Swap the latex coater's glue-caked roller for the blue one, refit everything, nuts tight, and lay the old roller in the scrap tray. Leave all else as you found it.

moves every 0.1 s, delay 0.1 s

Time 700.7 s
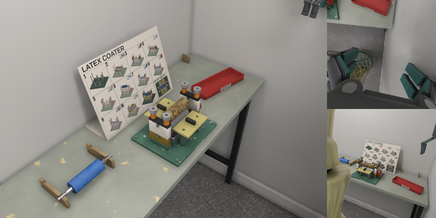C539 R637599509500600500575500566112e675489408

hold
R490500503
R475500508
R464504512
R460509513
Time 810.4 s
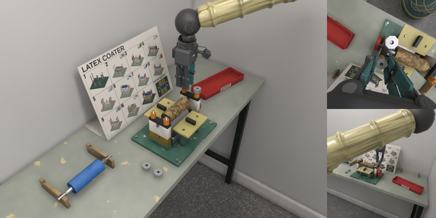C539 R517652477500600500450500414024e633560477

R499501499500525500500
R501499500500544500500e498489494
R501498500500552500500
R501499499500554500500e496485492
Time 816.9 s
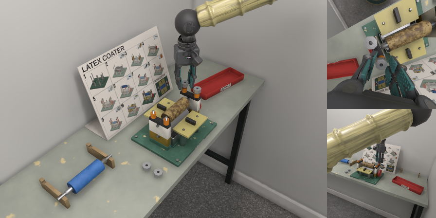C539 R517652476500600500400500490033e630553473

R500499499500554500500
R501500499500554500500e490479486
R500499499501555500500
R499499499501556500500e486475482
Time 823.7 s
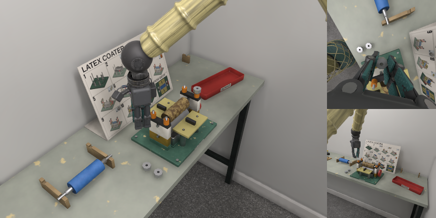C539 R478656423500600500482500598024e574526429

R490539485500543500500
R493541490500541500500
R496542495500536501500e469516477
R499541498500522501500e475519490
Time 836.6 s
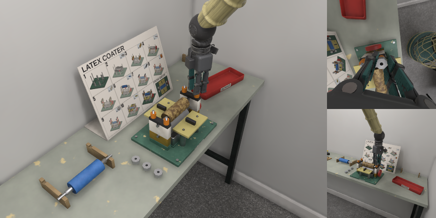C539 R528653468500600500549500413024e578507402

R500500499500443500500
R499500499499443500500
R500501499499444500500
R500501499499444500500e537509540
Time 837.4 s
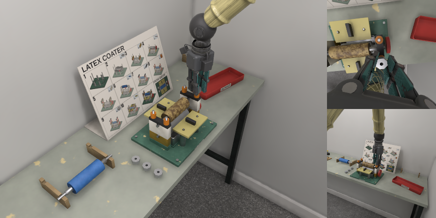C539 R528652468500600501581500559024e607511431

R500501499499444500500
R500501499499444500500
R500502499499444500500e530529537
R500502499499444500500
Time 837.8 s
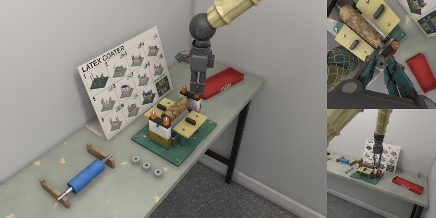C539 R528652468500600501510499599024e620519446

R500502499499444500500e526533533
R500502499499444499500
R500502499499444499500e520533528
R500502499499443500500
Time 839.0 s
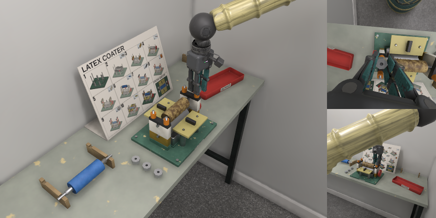C539 R528652468500600500430500428024e642553474

R499502498500483500500
hold
R500502499
R499502499500501500515
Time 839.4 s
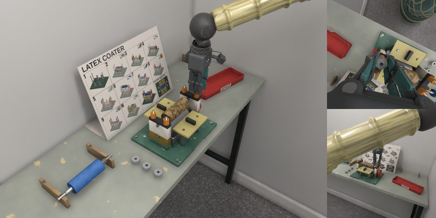C539 R529652468500600500450500413024e643557476

R499502499500502500509
R499502499500503500500
R500500498500518500500e498496498
R501499499500539500500
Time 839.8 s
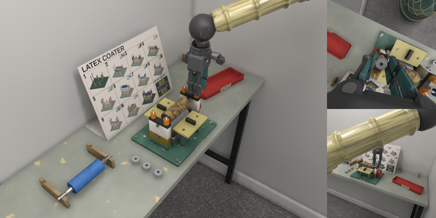C539 R528653468500600500446500416033e642557476

R501499499500551500500e494483491
R500499499500554500500
R500500499500554500500e491478488
R500499500500554500500
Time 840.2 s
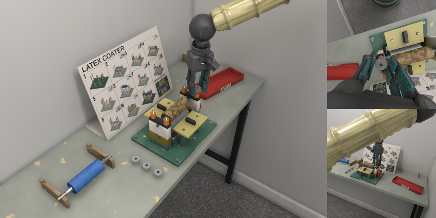C539 R528653468500600500403500476033e640550472

R500499500500555500500e490476485
R500499499500556500500
R500499499500556500500e486473481
R500499499501556500500
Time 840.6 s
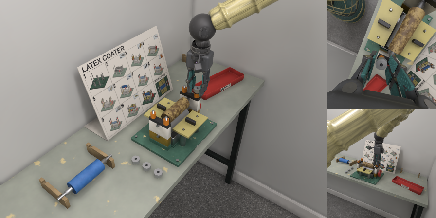C539 R528653468500600500411500546033e635540465

R500499499501557500500e481472476
R500499499500557500500
R500499500500557500500
R500499500500556500500e475472469
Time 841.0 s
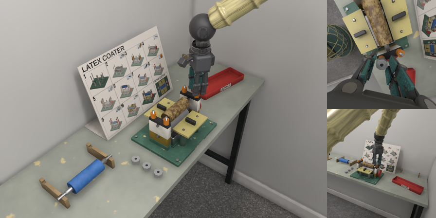C539 R528653468500600500476500597033e627527455

R500499499500556500500
R501499499500557500500e472476467
R500499500501557500500
R500499500500556500500
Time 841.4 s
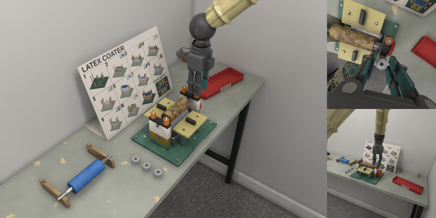C539 R528653468500600500566500575033e615516441

R500499499500556500500e469485466
R500499499500556500500
R500500499500556500500
R500499500501556500500e467492464
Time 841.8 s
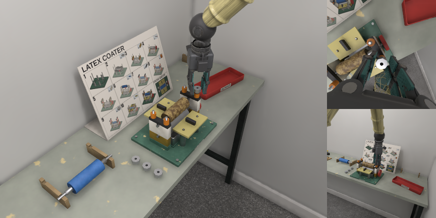C539 R528653468500600499600500500033e601509426

R500499500501546500500
R500499499500523500500
R500500500500506500500
hold
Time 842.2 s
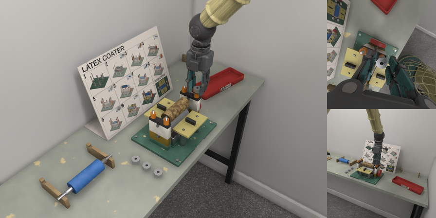C539 R528652468500600500586500449033e590506414

hold
R499499499500498500466
R500499499500493500500
R501500500500474500500
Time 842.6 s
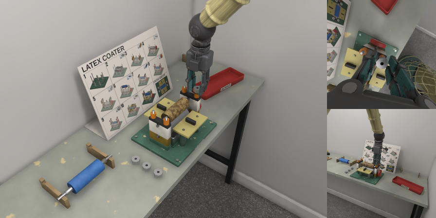C539 R528652468500600500587500451028e590506414

R500500500500454500500
R499501499499445500500e534509537
R499501499499443500500
R499501499499443500500e536515540
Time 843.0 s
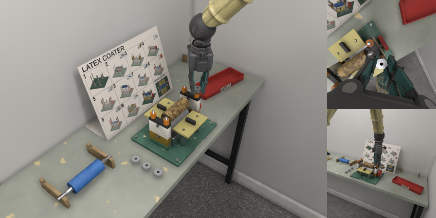C539 R528652468500600500600500505024e600508424

R499501499500443500500
R500501499499443500500e535522540
R500501499499443500500
R500501499499443500500e532527539
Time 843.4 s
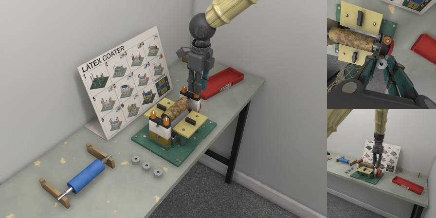C539 R528652468500600501562499578024e614515440

R500501499499443500500
R500502499499442500500e527531535
R500502499499443500500e525533532
R500502499499443500500
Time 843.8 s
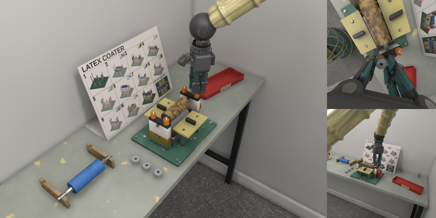C539 R528652468500600501471499596024e627526454

R500502499499443500500e520533527
R500502499499443499500
R500502499499443499500e515532523
R500502499499444500500
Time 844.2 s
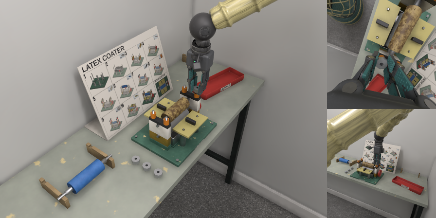C539 R528652468500600501409500542024e635538465

R500502499499445500500e511528517
R500502499499445499500
R500502499499446499500e508524514
R500502499500446500500
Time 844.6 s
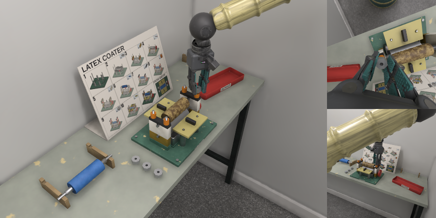C539 R528652468500600500404500471024e640550472

R500502499500446500500e505521510
R499502498500461499500
hold
R499502498500496500500
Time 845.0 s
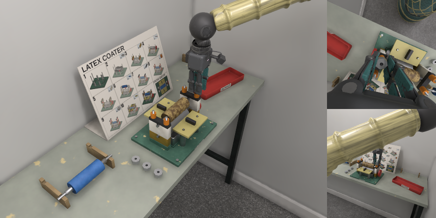C539 R528652468500600500449500414024e643558476

hold
hold
R499502499500502500514
R499502499500507500509
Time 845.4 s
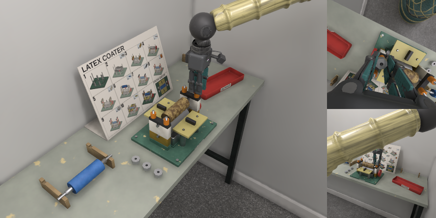C539 R528652468500600500450500413024e643558476

R499502498500525500500
R500500498500544500500e495487494
R501498499500552500500
R501499500500554500500
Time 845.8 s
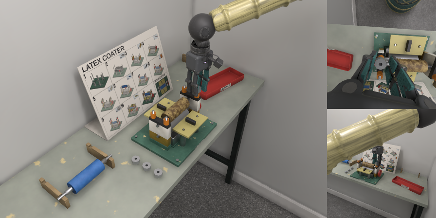C539 R528652468500600500423500436033e641554474

R500500500500554500500e493479488
R500499499500554500500
R500499499500555500500e490476485
R500499499501556500500
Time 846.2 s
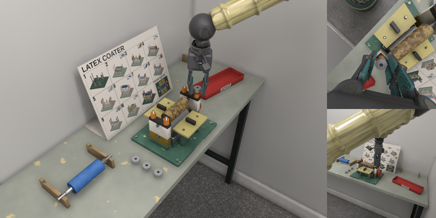C539 R528652468500600499401500512033e638545469

R500499499501556500500e486473480
R500499499500556500500
R500499500500557500500e482472477
R500499500500557500500
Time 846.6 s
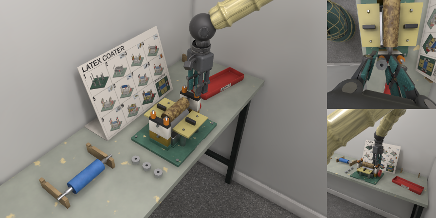C539 R528652468500600500452500588033e632534461

R500499499500557500500
R500499499500556500500e475473469
R500499499501556500500
R500499500501557500500e471476467
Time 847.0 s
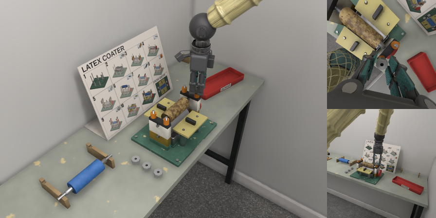C539 R528652468500600500535500594033e622521448

R500499500500557500500
R500499500500556500500
R500499499500556500500
R500499499500556500500e468487464
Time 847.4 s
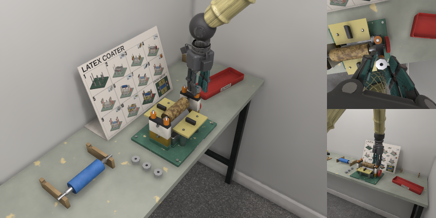C539 R528652468500600500594500535033e608512434

R500499499500556500500
R500500500500556500500e467493465
R499499500501539500500
R500499500501516500500
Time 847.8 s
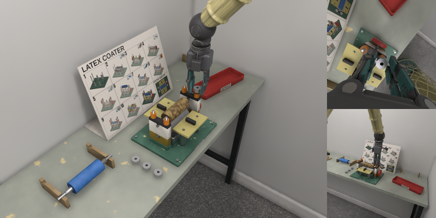C539 R528652468500600500593500463033e594507418

R501500500500503500500
R501500500
R500500499500499500466
hold
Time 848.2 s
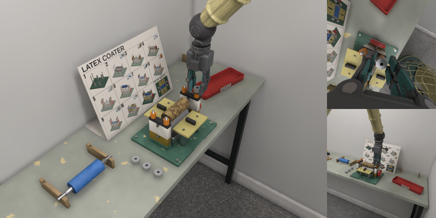C539 R528652468500600500586500449033e591507415

R500499499500497500500
R501500500500481500500
R501501501500459500500e527505529
R500500500500447500500
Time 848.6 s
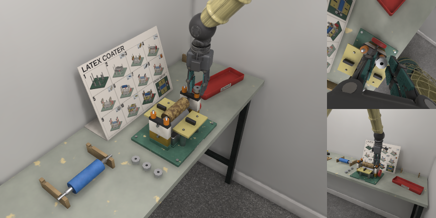C539 R528652468500600500595500468033e593507417

R500499500499444500500
R500500500500443500500e535515539
R500500500500443500500
R500500500499444500500
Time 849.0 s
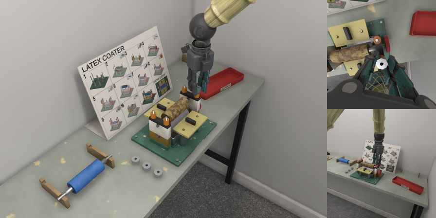C539 R528652468500600500586500550026e608511432

R499500500499444500500e532524537
R499500500500443500500e531527538
R499500499500443500500
R499500499499444500500e526530533
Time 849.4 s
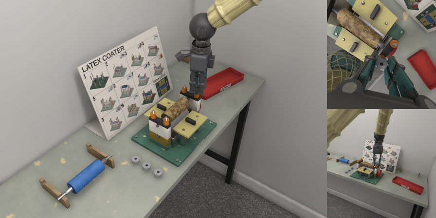C539 R529652468500600500519500598026e621520448

R499500499499444500500
R499500499499443500500e522532528
R498501498499443500500
R498501498499444500500e518532525
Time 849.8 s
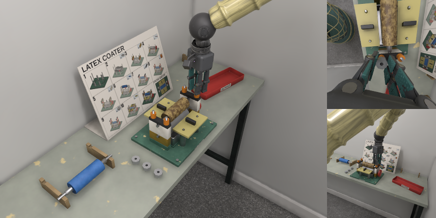C539 R529652468501600501439500579026e631533460

R498501498499444500500
R499501498498444500500
R499501498498445500500e511528517
R499501498499446499500
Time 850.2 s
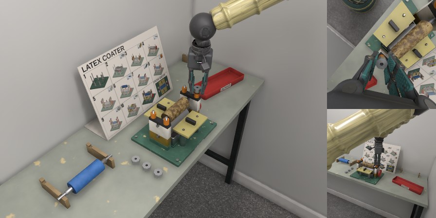C539 R529652468500600501400500507026e638544469

R499501498499446499500e506523513
R499501498499446499500
R500501498499446500500e506522511
R500501498500456500500
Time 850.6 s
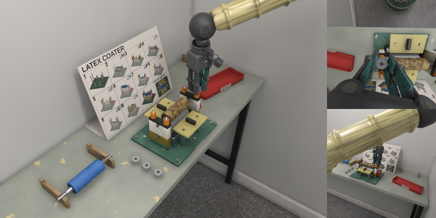C539 R528652468500600500426500432026e642554474

R500501498500478500500
hold
hold
R500501498500502500514
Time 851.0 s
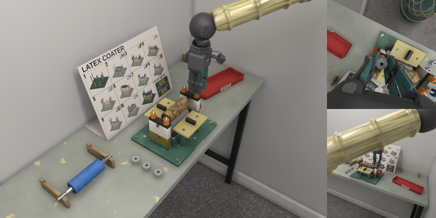C539 R528652468500600500450500414026e643558476

R500501498500506500507
R500501498500525500500e497494497
R500499499500544500500
R500499499500553500500
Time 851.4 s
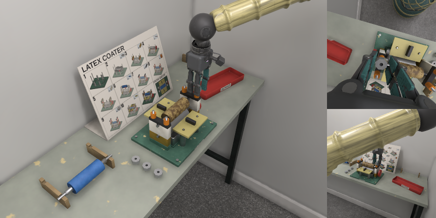C539 R528652468500600500429500429034e643557476

R500499499500554500500e493481490
R500499499500554500500
R500499500500554500500
R500499499500554500500e490476486
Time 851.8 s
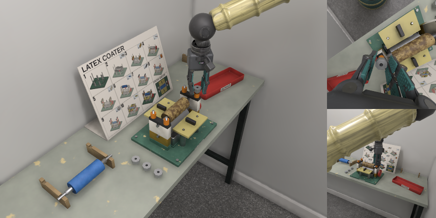C539 R528652468500600500400500502034e640549471

R500499498500556500500
R500499499500557500500e487474481
R500499500501557500500
R500499500501556500500e483472477
